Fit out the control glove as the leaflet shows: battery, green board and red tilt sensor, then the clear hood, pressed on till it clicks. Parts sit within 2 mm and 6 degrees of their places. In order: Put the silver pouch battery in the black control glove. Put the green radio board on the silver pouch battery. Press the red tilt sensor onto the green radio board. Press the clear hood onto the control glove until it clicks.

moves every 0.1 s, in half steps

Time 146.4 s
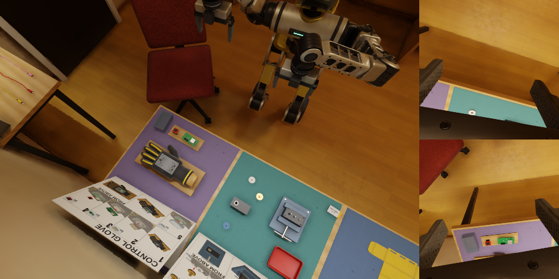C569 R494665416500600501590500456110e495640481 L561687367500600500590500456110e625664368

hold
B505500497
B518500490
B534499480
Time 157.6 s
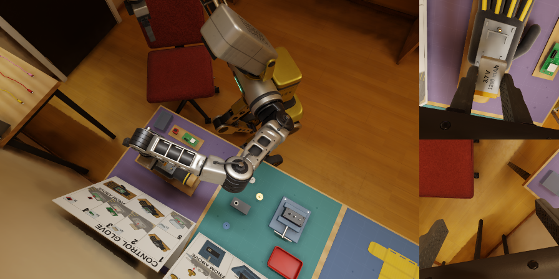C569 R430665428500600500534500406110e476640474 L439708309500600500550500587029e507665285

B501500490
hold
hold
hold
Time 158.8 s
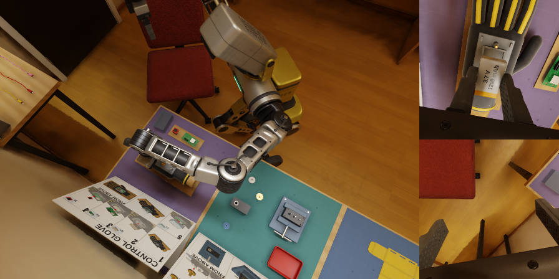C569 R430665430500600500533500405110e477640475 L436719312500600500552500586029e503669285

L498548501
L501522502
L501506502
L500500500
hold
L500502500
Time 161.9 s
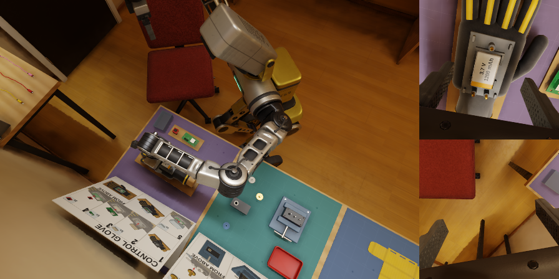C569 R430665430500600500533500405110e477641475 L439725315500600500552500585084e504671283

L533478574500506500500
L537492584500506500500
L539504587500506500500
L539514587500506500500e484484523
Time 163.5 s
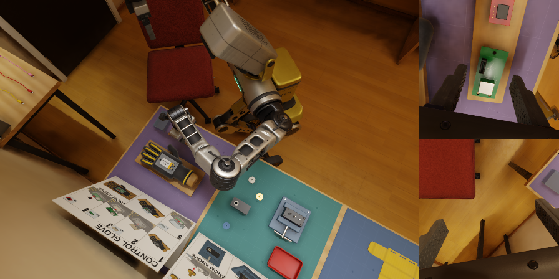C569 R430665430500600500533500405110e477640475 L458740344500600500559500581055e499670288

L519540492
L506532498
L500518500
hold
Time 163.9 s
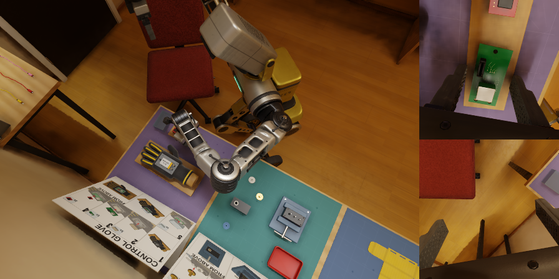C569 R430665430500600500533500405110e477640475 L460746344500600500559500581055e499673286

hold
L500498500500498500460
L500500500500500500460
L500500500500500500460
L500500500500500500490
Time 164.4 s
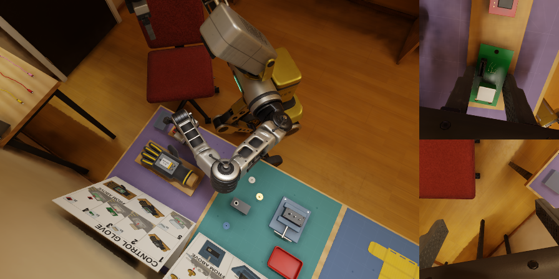C569 R430665430500600500533500405110e477640475 L460746344500600500558500581035e499673286

L500500500500500500490
L500500500500500500490
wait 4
L500480500
L499458498
L493432493e519468499
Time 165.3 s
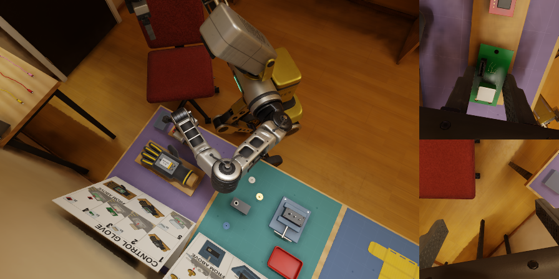C569 R430665430500600500533500405110e477640475 L460742344500600500558500581035e500672286

L486418483500498500500e523466499
L473420463e523476494
L458436441500496500500e520490491
L447464425500494500500e514502488
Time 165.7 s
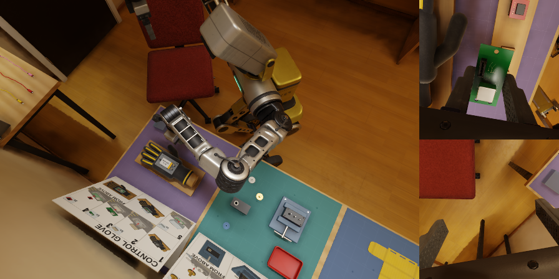C569 R430665430500600500533500405110e477641475 L454725336500600500557500582035e505667285

L443488415500494500500
L442502414500494500500
L445508419498494501500
L458512437498496501500
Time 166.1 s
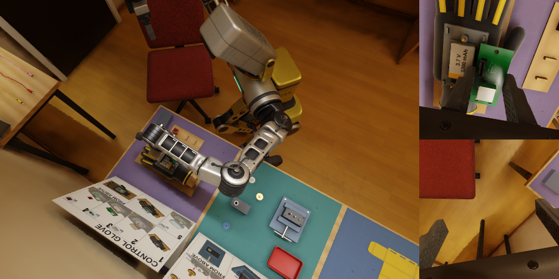C569 R430665430500600500533500405110e477640475 L442724318500600501553499585035e505670283

L472516459498498501500
L485512478498498501500
hold
hold
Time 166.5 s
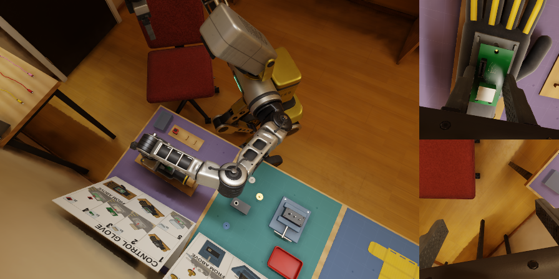C569 R430665430500600500533500405110e477640475 L438726312500600500552500586035e504672283

hold
L500504500
L501508502
L500510500
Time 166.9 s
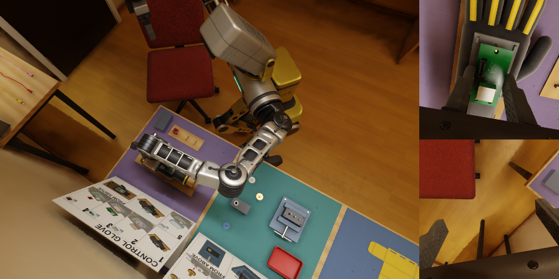C569 R430665430500600500533500405110e477640475 L438727312500600500552500586035e504672282

L498506501
L497502499
L499502498
L501502497
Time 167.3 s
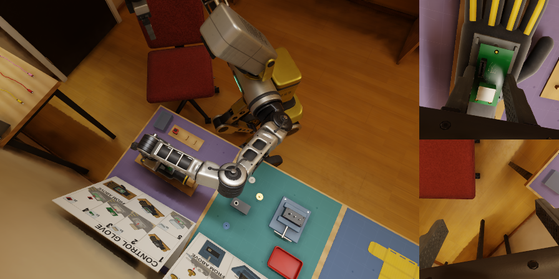C569 R430665430500600500533500405110e477640475 L438728312500600500552500586035e504673283

L503502498
L504500502
L502500503
L502500503
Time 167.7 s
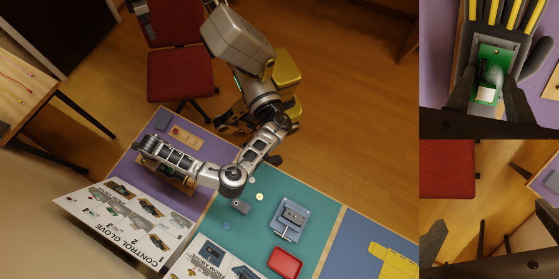C569 R430665430500600500533500405110e477640475 L438728312500600500552500586035e504673282

L501502504
L501506504
L499510503
hold
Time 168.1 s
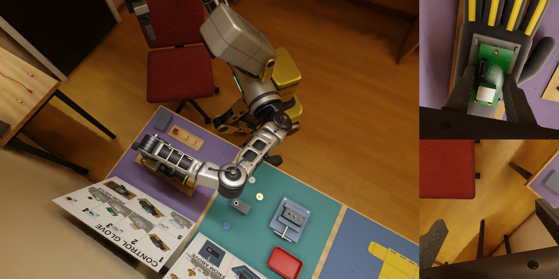C569 R430665430500600500533500405110e477640475 L438729312500600500552501586035e504673282

hold
hold
L500500500500500500500
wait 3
L500500500500500500515
hold
hold
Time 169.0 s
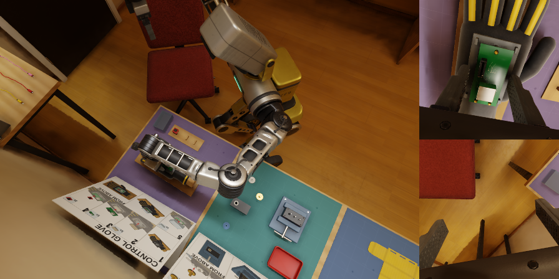C569 R430665430500600500533500405110e477640475 L438729312500600499552501586050e504673282

hold
L499494503
L500478507502500499500
L500466522502500499540
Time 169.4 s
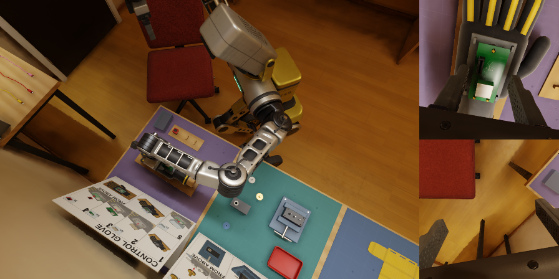C569 R430665430500600500533500405110e477640475 L438726313500600500552500586064e504673283

L501468555500500500540
L500478587500500500521
L502490603
L502500607
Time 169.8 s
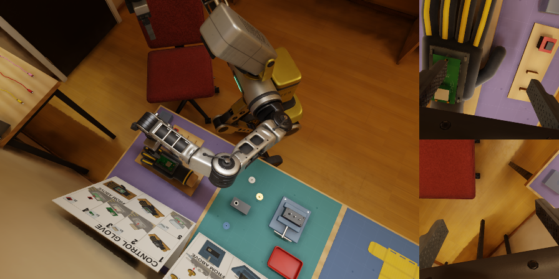C569 R430665430500600500533500405110e477640475 L438722332500600500552500586100e499669289

L499506607500502500500
L499516602e461490557
L498532593
L500544575
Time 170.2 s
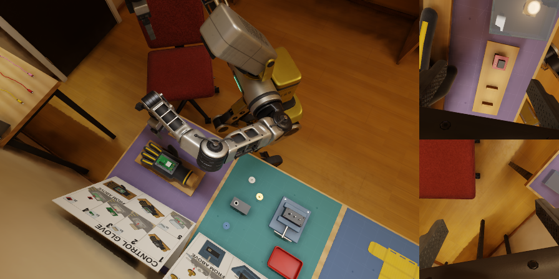C569 R430665430500600500533500405110e477641475 L438727353500600499553500585100e490667301

L500550543
L501540519
L501520504
L501506502
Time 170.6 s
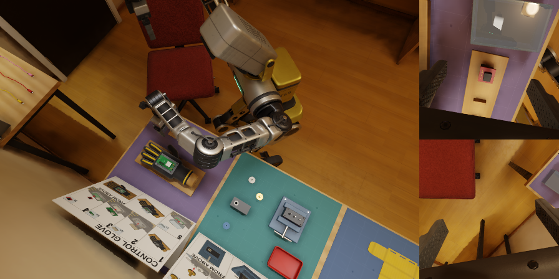C569 R430665430500600500533500405110e477641475 L438734357500600500553500585100e487670304

L500500500
hold
L503504498500500500460
L510514493500500500460
L515526490500498500460
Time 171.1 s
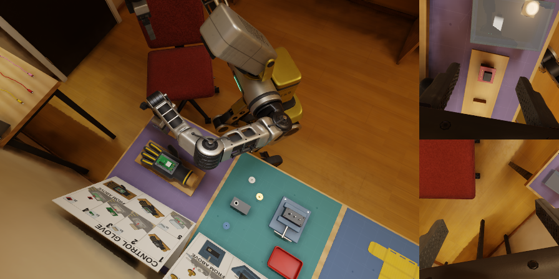C569 R430665430500600500533500405110e477641475 L439735357500600500553500585060e487671303

L517534489500498500482
L516536492
L509530496
L502522499
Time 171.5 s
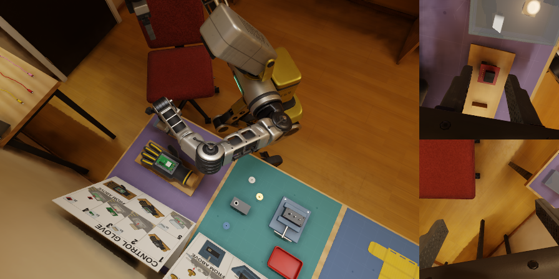C569 R430665430500600500533500405110e477641475 L442742355500600500552500586042e488674301

hold
L500504500
L500500500500500500460
L500500500500500500460
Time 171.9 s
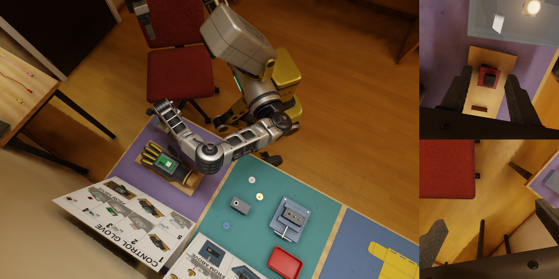C569 R430665430500600500533500405110e477641475 L442744355500600500552500586042e487674301

L500500500500500500460
L500500500500500500490
L500500500500500500490
L500500500500500500490
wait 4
L499476498
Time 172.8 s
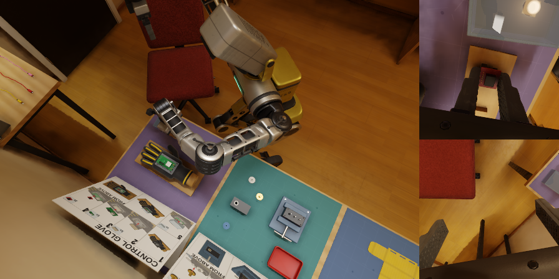C569 R430665430500600500533500405110e477641475 L442744355500600500552500586023e487674301

L498452494
L497426485
L494412473
L490418449e530468480
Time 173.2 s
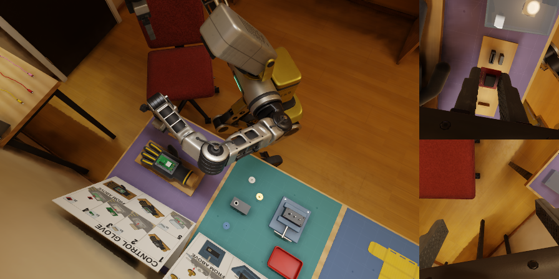C569 R430665430500600500533500405110e477641475 L441727350500600500552500585023e491669299

L487436424e533478470
L483462403
L479484394
L480498391
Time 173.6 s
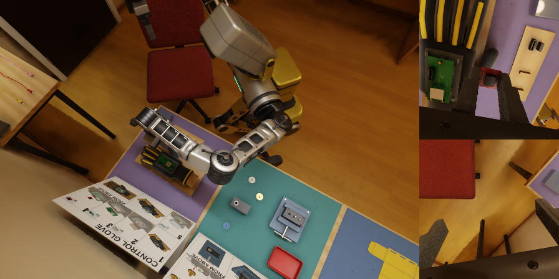C569 R430665430500600500533500405110e477640475 L437720329500600500552500586023e498667291

L483506396
L485512416500502500500
L488512443
L494508470
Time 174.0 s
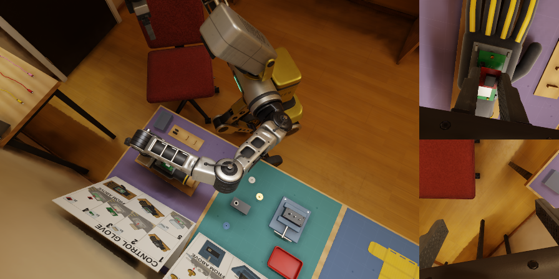C569 R430665430500600500533500405110e477640475 L434722313500600501553499585023e501671286

hold
hold
hold
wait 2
L501506504500498500500
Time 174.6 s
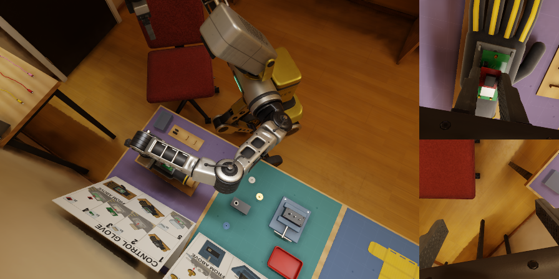C569 R430665430500600500533500405110e477640475 L434722313500600500552500585023e501672285

L499512506
L499514503
L499510503
L501508502
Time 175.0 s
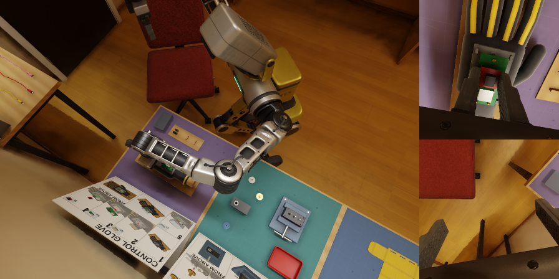C569 R430665430500600500533500405110e477640475 L434725314500600500552500586023e501672285

L501510502
L500510500
L500508500
L500504500
L501500502
hold
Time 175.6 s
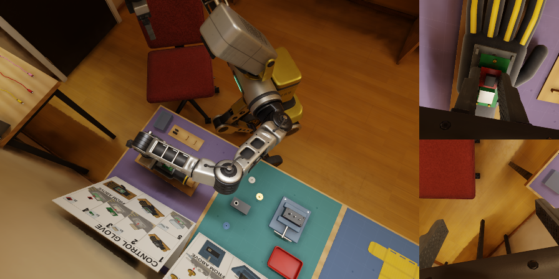C569 R430665430500600500533500405110e477640475 L434726313500600500552500586023e501673285

hold
L501500502500500500519
hold
hold
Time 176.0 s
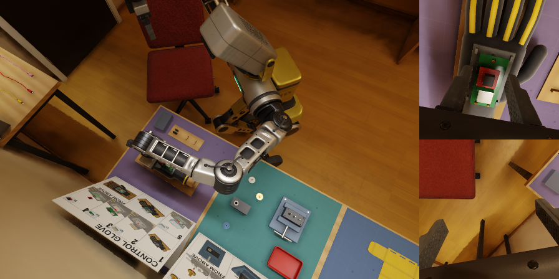C569 R430665430500600500533500405110e477640475 L435726314500600500552500585042e501673285

hold
L499496498
L498482501
L498466508500504500540
L497466536500524500540e490480521
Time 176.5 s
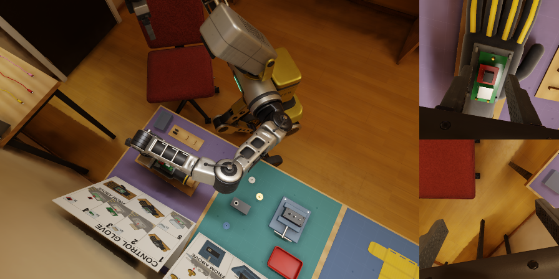C569 R430665430500600500533500405110e477640475 L434722314500600500553500585043e501671286

L496476565500546500540e480482531
L494488584500560500526
L492496592500566500500
L491502595500568500500
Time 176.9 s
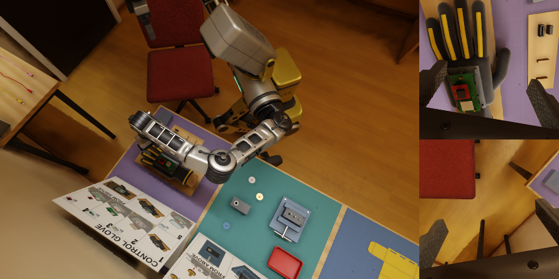C569 R430665430500600500533500405110e477640475 L433718331500600500583500556100e495669294

L493504597500566500500
L494504598500566500500
L495506600502568499500
L495510597502568499500
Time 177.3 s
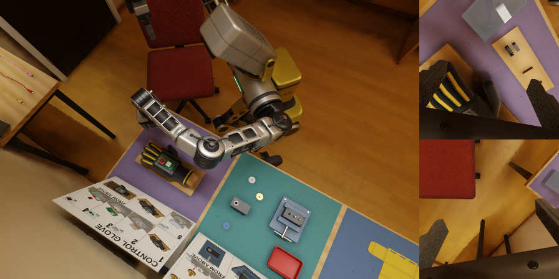C569 R430665430500600500533500405110e477640475 L432719353501600500600500509100e486671306

L494516595501566502500
L493526589501560502500
L493538575500552500500
L494542548500534500500e483518536
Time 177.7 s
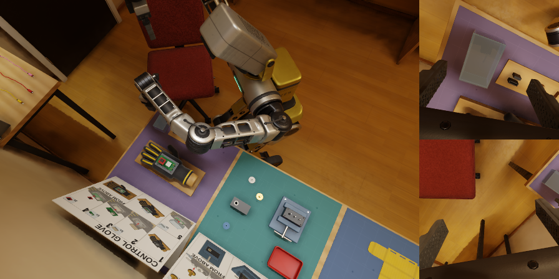C569 R430665430500600500533500405110e477640475 L430725372500600499593499464100e479675319

L498540523501516502500e493512514
L500524507501506502500e497508502
hold
hold
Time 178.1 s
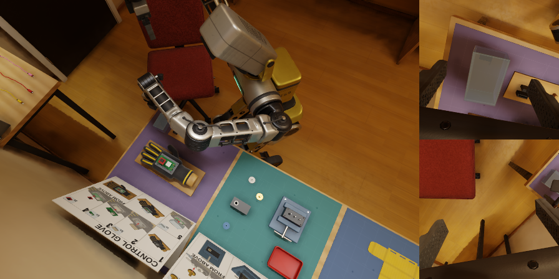C569 R430665430500600500533500405110e477641475 L430730375500600500590500457100e478676321

L500500500
L499502498500500500476
L496510491
L491520480
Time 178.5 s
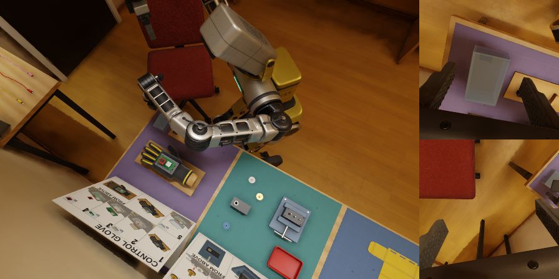C569 R430665430500600500533500405110e477641475 L430731374500600500590500457076e478677320

L488532467
L485542464
L490548475
L496546491
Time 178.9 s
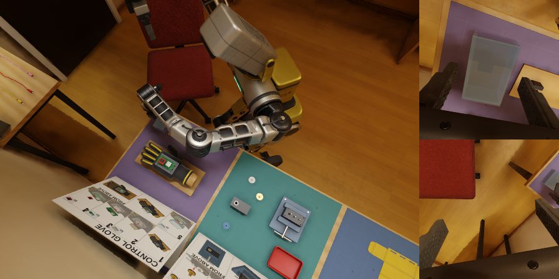C569 R430665430500600500533500405110e477641475 L427740368500600500590500457076e478682316

L499538498
L498528501
L498514501
L500504500
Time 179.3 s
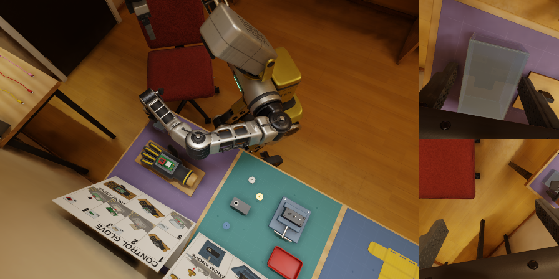C569 R430665430500600500533500405110e477641475 L427746367500600500590500457076e477685316

hold
L500500500500500500460
L500500500500500500460
L500500500500500500460
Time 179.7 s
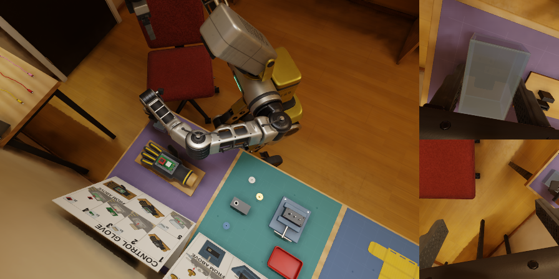C569 R430665430500600500533500405110e477641475 L427746367500600500590500457056e477685316

L500500500500500500460
L500500500500500500490
L500500500500500500490
L500500500500500500490
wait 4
L500478500
L501454497
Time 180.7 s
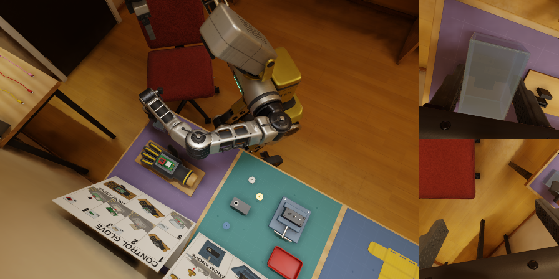C569 R430665430500600500533500405110e477641475 L427743367500600500590500457056e477684316

L503424493500496500500
L504406485502486499500
L508400461502468499500
L511410435499450498500
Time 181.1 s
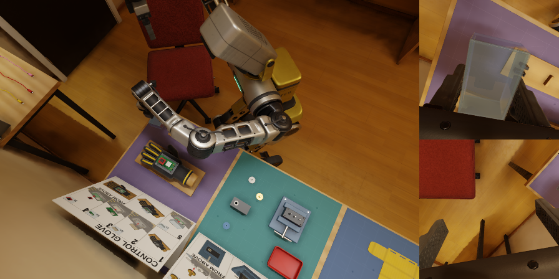C569 R430665430500600500533500405110e477641475 L428723361500600500596500473056e481675313

L517440418499436498500
L522474408500428500500e543474435
L521494402500426500500
L518498401500426500500
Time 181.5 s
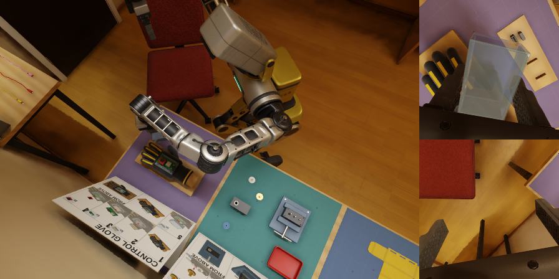C569 R430665430500600500533500405110e477641475 L432718341500600500597500526056e490669300

L516500402499426498500
L516500402499426498500
L518504406500428500500
L520506414500434500500
